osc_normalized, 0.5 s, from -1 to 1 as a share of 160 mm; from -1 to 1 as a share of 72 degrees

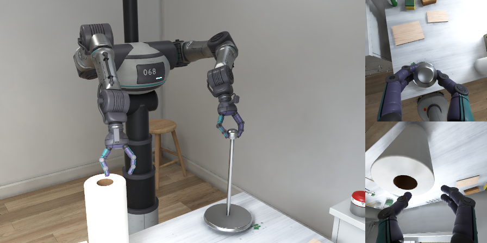R 476 -312 1011, 43 -19 -89, 41 91 0, 43, tips 0 -28 96, 8 27 96, -8 27 96. L 507 26 1045, 53 -17 -83, -30 -95 0, 23, tips 0 17 96, 8 -17 97, -8 -19 97. Camera 1269 -686 1422, -77 55 -31, 58 82 0

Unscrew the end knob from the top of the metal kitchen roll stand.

[0.000, 0.000, 0.000, 0.000, 0.000, 0.000, -0.05, 0.000, 0.000, 0.000, 0.000, 0.000, 0.000, 0.000, 0.000, 0.000, -0.050, 0.005, -0.060, 0.000, 0.000, 0.000, 0.79, 0.000, 0.000, 0.000, 0.000, 0.000, 0.000, 0.000, 0.000, 0.000]
